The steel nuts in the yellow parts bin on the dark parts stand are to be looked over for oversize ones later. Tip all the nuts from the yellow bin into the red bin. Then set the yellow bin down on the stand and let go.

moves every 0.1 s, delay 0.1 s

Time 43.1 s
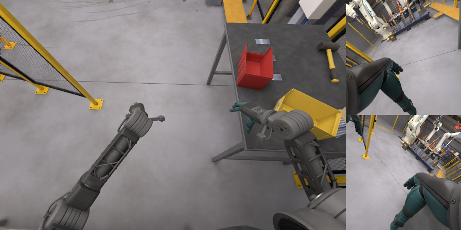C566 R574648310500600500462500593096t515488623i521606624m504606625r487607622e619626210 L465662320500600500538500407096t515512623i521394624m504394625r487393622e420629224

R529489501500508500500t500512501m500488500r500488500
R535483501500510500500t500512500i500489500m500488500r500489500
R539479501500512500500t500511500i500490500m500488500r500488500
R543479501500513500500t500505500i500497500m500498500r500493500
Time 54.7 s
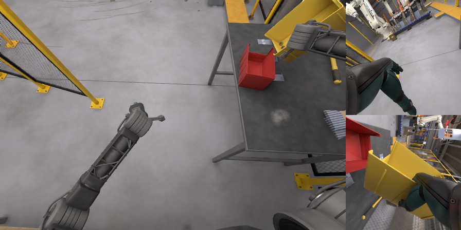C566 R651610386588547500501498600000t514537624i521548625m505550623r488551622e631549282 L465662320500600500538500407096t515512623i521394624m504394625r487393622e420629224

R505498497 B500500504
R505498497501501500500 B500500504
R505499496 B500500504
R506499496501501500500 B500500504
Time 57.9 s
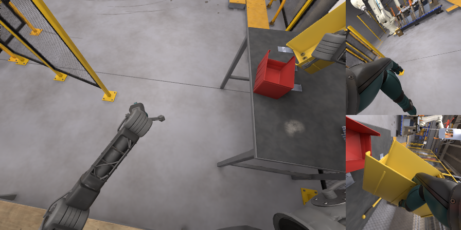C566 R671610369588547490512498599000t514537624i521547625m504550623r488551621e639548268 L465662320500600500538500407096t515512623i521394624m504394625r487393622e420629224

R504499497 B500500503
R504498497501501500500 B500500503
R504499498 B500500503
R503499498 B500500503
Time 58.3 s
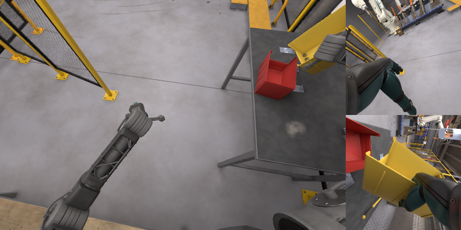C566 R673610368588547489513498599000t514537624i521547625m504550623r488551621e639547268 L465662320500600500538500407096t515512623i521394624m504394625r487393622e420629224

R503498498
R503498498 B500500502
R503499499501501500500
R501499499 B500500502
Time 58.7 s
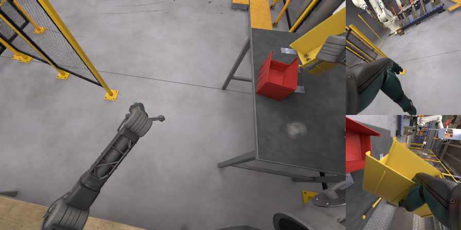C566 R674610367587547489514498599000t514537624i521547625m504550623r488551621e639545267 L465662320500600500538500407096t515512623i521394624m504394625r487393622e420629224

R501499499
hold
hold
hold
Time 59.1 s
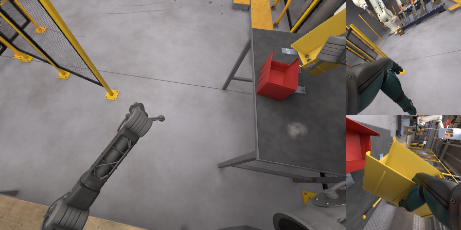C566 R675610366587547488514498599000t514537624i521547625m504550623r488551621e639545267 L465662320500600500538500407096t515512623i521394624m504394625r487393622e420629224

hold
R496502501501501496500
R493506502501502492500
R488511503501503489500
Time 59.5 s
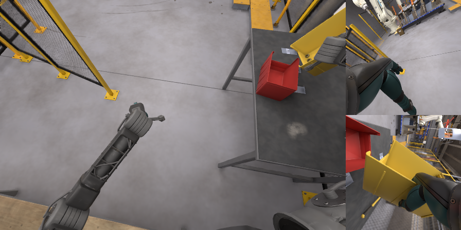C566 R674611366589544487515498599000t514537624i521548625m504550623r488551621e639546267 L465662320500600500538500407096t515512623i521394624m504394625r487393622e420629224

R486512504502505487500
R487512504503505486500t510543474i497479488m501492495
R490511501503506487500e498585496
R488511501503506487500
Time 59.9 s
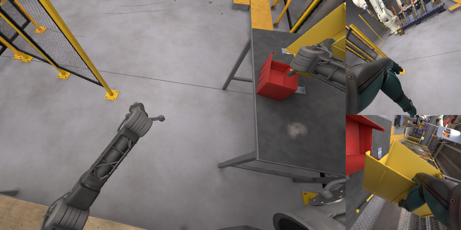C566 R669615367594528482521493598000t515537624i521548625m505550623r488551622e641569269 L465662320500600500538500408096t515512623i521394624m504394625r487393622e420629224

R483510504504505484500
R481509505503503482500
R480508504501501481500
R482505503499500482500
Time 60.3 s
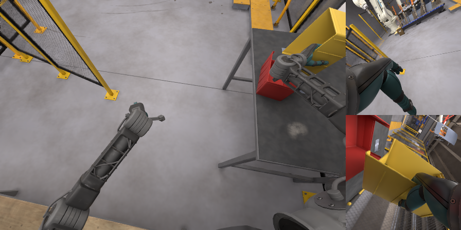C566 R662619368597507476525485596000t515537624i522548625m506550623r488552622e635593271 L465661320500600500538500408096t515512623i521394624m504394625r487393622e420629224

R485502503498500484500t509543475i497479489m499491495r502489494
R487499503497500485500
R488498503497500486500
R488498503497501487500m500492496r501490495
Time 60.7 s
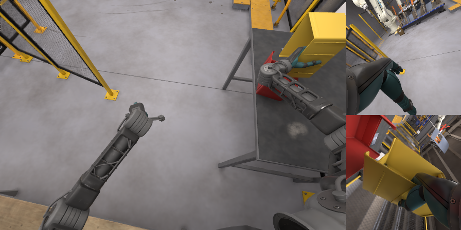C566 R656619369596484476522484596000t515537624i521548625m504550623r488551621e629601275 L465661320500600500538500407096t515512623i521394624m504394625r487393622e420629224

R489497503497502488500
R489496503498502488500
R490496502499502488500
R490496502499502488500
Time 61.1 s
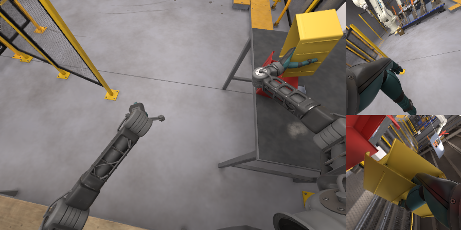C566 R650617370591466475521485597000t515537624i521548625m503550623r488551621e625604277 L465661320500600500538500407096t515512623i521394624m504394625r487393622e420629224

R490494503499502488500
R490493503500502488500
R490492503500502489500
R490492503500502489500
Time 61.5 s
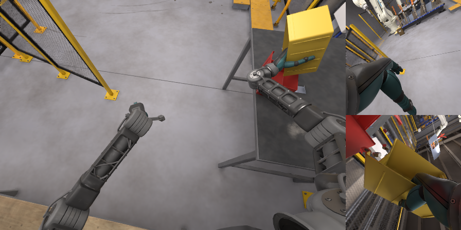C566 R646615371583451473522484596000t515537624i521548625m503550623r488551621e621607280 L465661320500600500538500407096t515512623i521394624m504394625r487393622e420629224

R491491503500502488500
R492491502500502489500
R494492501500501491500
R496495501499500493500
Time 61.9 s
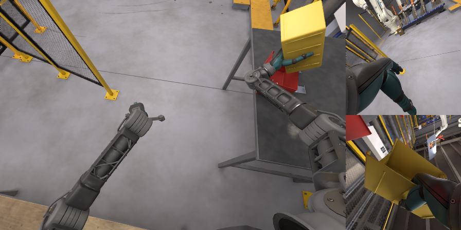C566 R641611372573438471522481596000t515537624i521548625m503550623r488551621e618608282 L465661320500600500538500407096t515512623i521394624m504394625r487393622e420629224

R498497500500500496500
hold
hold
hold
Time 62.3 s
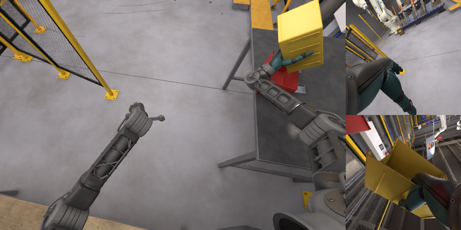C566 R640610372570434472521481596000t515538624i521548625m503550623r488550621e617608282 L465661320500600500538500407096t515512623i521394624m504394625r487393622e420629224

hold
R503501500501500503500
R506504499502500507500
R510506498502499511500
R512507497502498514500
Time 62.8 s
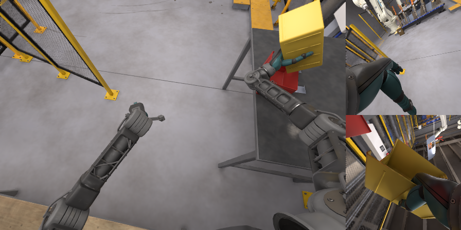C566 R642611372573438472522481596000t515537624i521548625m503550623r488550621e618608282 L465661320500600500538500407096t515512623i521394624m504394625r487393622e420629224

R515506496502497517500
R517505497503496518500
R517502497503496518500
R517500497504497518500t508542475m502491495r501492496
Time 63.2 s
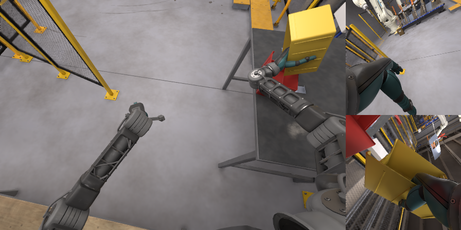C566 R648615370587457474521484596000t515537624i521548625m503550623r488551621e622606279 L465661320500600500538500407096t515512623i521394624m504394625r487393622e420629224

R518497496505498518500
R519496496506498518500
R519494497506499518500e516479492
R518493497506500518500
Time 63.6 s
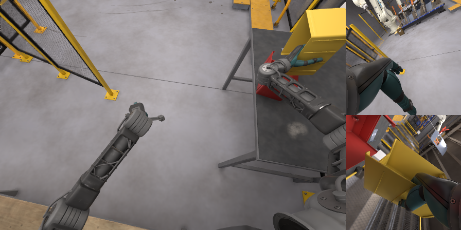C566 R656616369596483476522485596000t515537624i521548625m505550623r487551621e629600274 L465661320500600500538500407096t515512623i521394624m504394625r487393622e420629224

R518492497506501519500
R518492497505501519500
R519490497504501519500
R519488498503501518500
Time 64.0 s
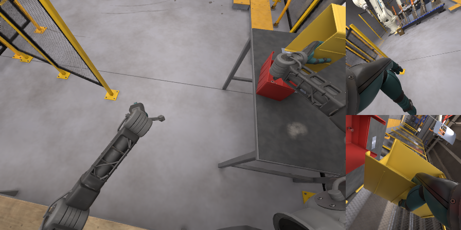C566 R663614367596511475527485595000t515537624i521548625m505550623r487551621e635591271 L465662320500600500538500407096t515512623i521394624m504394625r487393622e420629224

R515488498502500515500
R512490499502499513500e510459496
R509491500502498512500
R507491500502498513500e499424505
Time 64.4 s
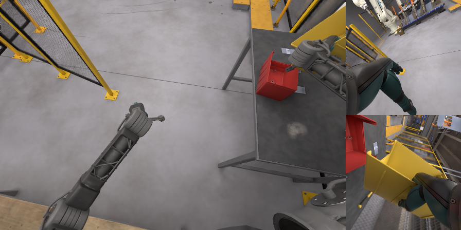C566 R670612366591534475530489595000t515537624i521548625m505550623r487551621e640577269 L465662320500600500538500407096t515512623i521394624m504394625r487393622e420629224

R504491500502498516500
R501495495502499519500
R496498491502498519500
R493504487502498519500
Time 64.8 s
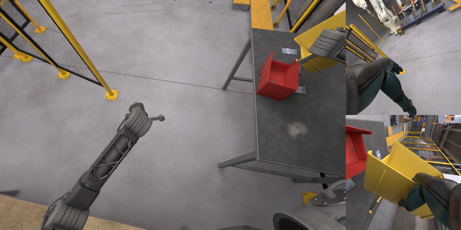C566 R671609366582554479529494595000t515538624i521548625m505550623r487551621e640551269 L465661320500600500538500407096t515512623i521394624m504394625r487393622e420629224

R494505482502498519500
R495508475503499519500
R497509469504499519500
R498511465505500518500
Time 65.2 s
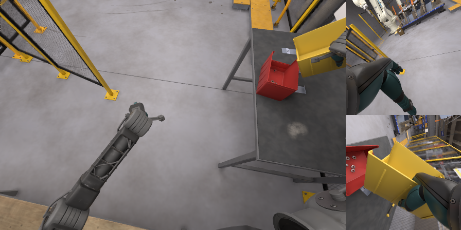C566 R668613358564575482527499596000t515538624i521548625m505550623r487551621e640538260 L465661320500600500538500407096t515512623i521394624m504394625r487393622e420629224

R499512462506502518500e498474469
R499514460507503518500
R500514461507504518500
R499514462507505517500
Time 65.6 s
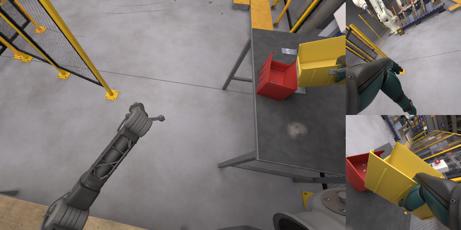C566 R666619342542590488529499596000t515538624i521548625m505550623r487550621e639528247 L465662320500600500538500407096t515512623i521394624m504394625r487393622e420629224

R498512463508506516500
R499513461508507516500
R501514457508508515500
R506514452507510513500
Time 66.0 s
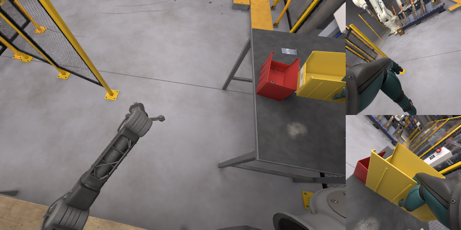C566 R664626326518598496538497593000t515538624i521548625m505549623r488549621e639525233 L465662320500600500538500407096t515512623i521394624m504394625r487393622e420629224

R510514449507511510500
R514518450505510506500
R515526454503509503500
R513535461501508501500t506542475i497476488m500491495r501495498
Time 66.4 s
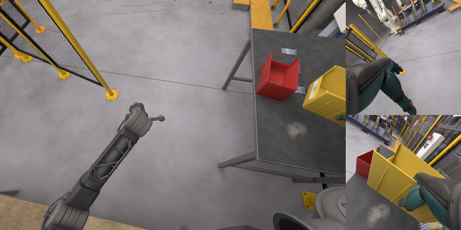C566 R667633306503600504552495586000t516538624i521549625m505549623r488548620e639528215 L465662320500600500538500407096t515512623i521394624m504394625r487393622e420629224

R510542469500506500500
R508546478500505500500
R506549485i497476487m502493495
R503550492500502499500
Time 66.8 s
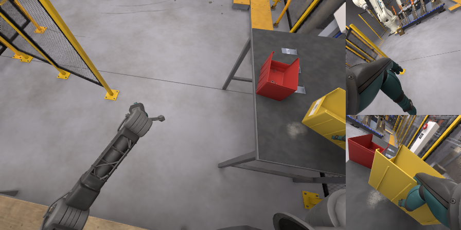C566 R672650292501600504560496580000t516538624i521549625m503548623r488547620e642544203 L465662320500600500538500407096t515512623i521394624m504394625r487393622e420629224

R501549497
R500540501m499491494
R501527501
R502515501
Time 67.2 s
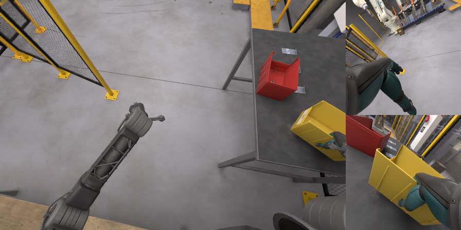C566 R672671289501600504561496579000t516538624i521549625m507549623r488547620e644564202 L465662320500600500538500407096t515512623i521394624m504394625r487393622e420629224

R502509500m497490493
R501504500
hold
Rm499491495
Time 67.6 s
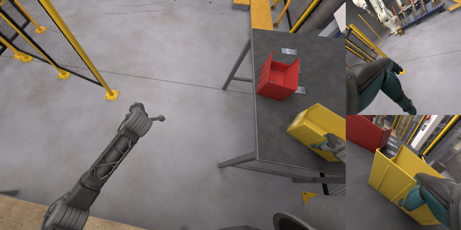C566 R673676290502600504561496579000t516538624i521549625m506549622r488547620e644569202 L465662320500600500538500407096t515512623i521394624m504394625r487393622e420629224

R501499500501500499500
hold
R500499500
hold
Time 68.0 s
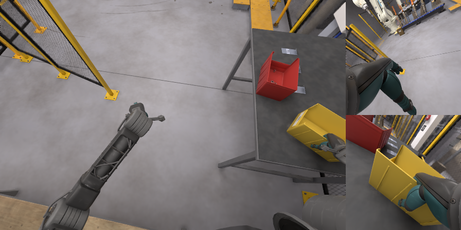C566 R673677290502600504561496579000t516538624i521549625m505549622r488547620e644569202 L465662320500600500538500407096t515512623i521394624m504394625r487393622e420629224

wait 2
R501498500t505542475m500492495r501497499
hold
R501498501
Rm498490494
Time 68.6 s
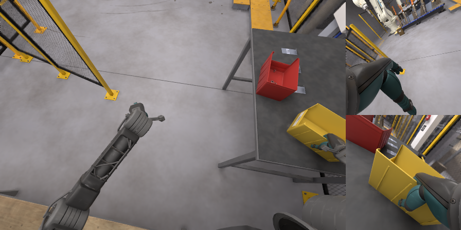C566 R673676289502600504561496579000t516538624i521549625m507549623r488547621e644569202 L465662320500600500538500407096t515512623i521394624m504394625r487393622e420629224

hold
R501499500500500500500t502531485i498482492m498492495r500498499
R501498500t501510497i499495498m502498499r500499500
R500496500t500499500i500501500m504502500r500502500
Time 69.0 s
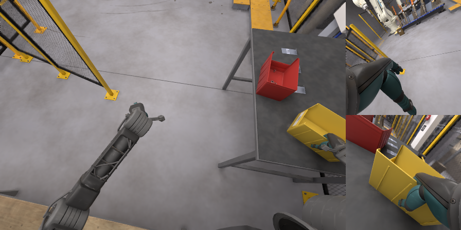C566 R673676290502600504561496579000t516538624i521549625m504548622r488547621e644569202 L465662320500600500538500407096t515512623i521394624m504394625r487393622e420629224

R500496500t501497500i501507502m504504501r500504500
R501495500t500497499i501508500m503506500r500507500
R501491501t500486499i501523500m501515502r500523502
R501485501t499471498i500529499m500526502r500527501
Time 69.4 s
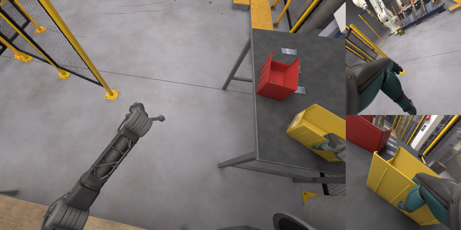C566 R673675290502600504561496579005t516532625i521553626m508552623r488551621e644568202 L465662320500600500538500407096t515512623i521394624m504394625r487393622e420629224

R501478500499500500500t499475499i501527500m498521502r500527500
R501470499t499488500i499516500m498516501
R500461500498500501500m499509500r499508500
R501455501497500502500t500502501m497506500
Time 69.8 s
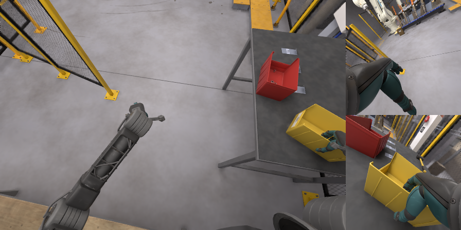C566 R673666290502600503561496579058t515507624i522582625m507578625r488582622e644559202 L465662320500600500538500407096t515512623i521394624m504394625r487393622e420629224

R504453503t500502500
R510455506
R520463513499500500500
R529471519
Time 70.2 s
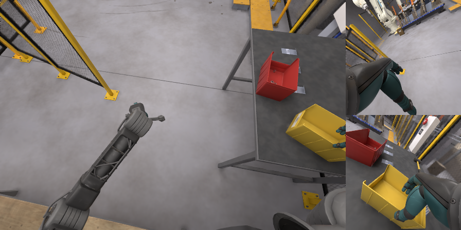C566 R675647291500600500561499579060t515509624i521584625m504584625r487584622e641537208 L465662320500600500538500407096t515512623i521394624m504394625r487393622e420629224

R530477520
R527479515
R521482509
R515483506500500500500
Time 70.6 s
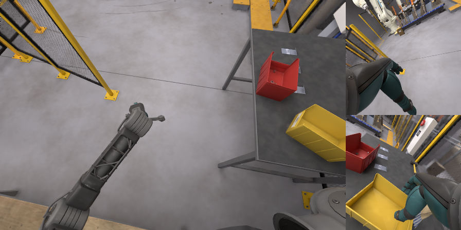C566 R687636298500600500561500579059t515509624i521584625m504584625r487584622e636521230 L465662320500600500538500407096t515512623i521394624m504394625r487393622e420629224

R507489503
hold
hold
hold
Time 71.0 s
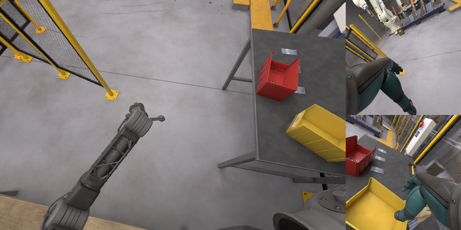C566 R691631300500600500561500579059t515509624i521584625m504584625r487584622e632516242 L465662320500600500538500407096t515512623i521394624m504394625r487393622e420629224

hold
hold
hold
R500500499
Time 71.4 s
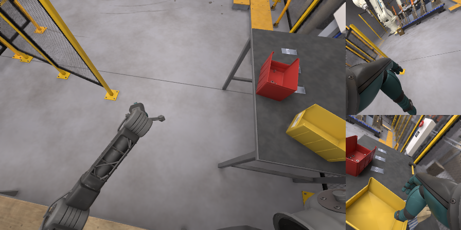C566 R691631300500600500561500579059t515509624i521584625m504584625r487584622e632516242 L465662320500600500538500407096t515512623i521394624m504394625r487393622e420629224

hold
hold
hold
hold
